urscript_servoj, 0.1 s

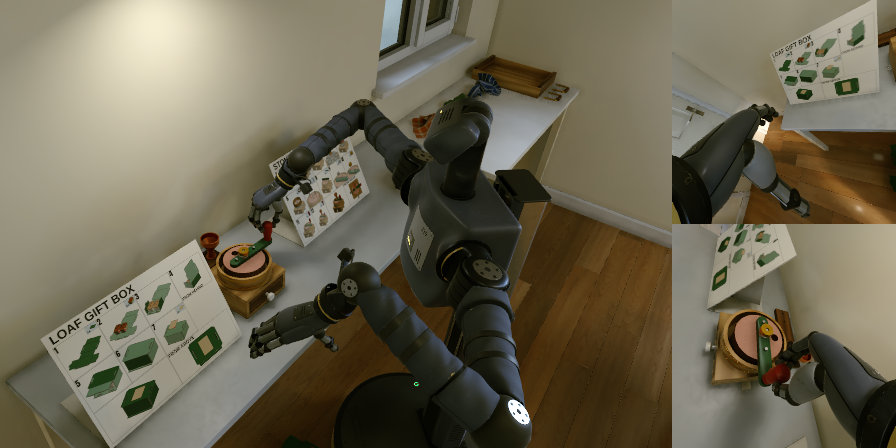R joints 104 80 -109 128 64 -55 44, 468 -294 988, 0 0 -100, 98 21 0, 22, tips 14 27 125, 25 64 126, 6 63 125, -10 43 55, -22 42 51. L joints 99 76 -73 126 83 -82 41, 454 284 1138, 0 0 -100, -98 18 0, 96, tips 15 28 114, 21 -121 114, 4 -122 115, -13 -122 112, -29 -118 91. Torso joints 700. Base. Camera 545 941 1954, -18 -77 -61, -98 17 7
servoj([1.8200, 1.3920, -1.9043, 2.2307, 1.1143, -0.9665, 0.7766]) # right
rq_move(198) # right
set_thumb([0.014, 0.027, 0.125]) # right
set_index([0.025, 0.064, 0.126]) # right
set_middle([0.006, 0.063, 0.125]) # right
set_ring([-0.010, 0.043, 0.055]) # right
set_little([-0.022, 0.042, 0.051]) # right
servoj([1.7356, 1.3234, -1.2697, 2.1992, 1.4564, -1.4240, 0.7112]) # left
rq_move(0) # left
set_thumb([0.015, 0.028, 0.114]) # left
set_index([0.021, -0.121, 0.114]) # left
set_middle([0.004, -0.122, 0.115]) # left
set_ring([-0.013, -0.122, 0.112]) # left
set_little([-0.029, -0.118, 0.091]) # left
set_torso([0.700])
set_base([0.000, 0.000, 0.0000])

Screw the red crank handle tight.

servoj([1.8114, 1.3760, -1.8969, 2.2421, 1.0641, -1.0136, 0.8888]) # right
rq_move(238) # right
set_thumb([0.019, 0.044, 0.121]) # right
set_index([0.023, 0.054, 0.123]) # right
set_middle([0.006, 0.058, 0.123]) # right
set_ring([-0.011, 0.044, 0.055]) # right
servoj([1.7359, 1.3216, -1.2699, 2.1987, 1.4557, -1.4246, 0.7124]) # left
set_thumb([0.015, 0.027, 0.114]) # left
set_index([0.021, -0.122, 0.114]) # left
set_little([-0.029, -0.118, 0.092]) # left
set_base([0.000, 0.000, 0.0002])
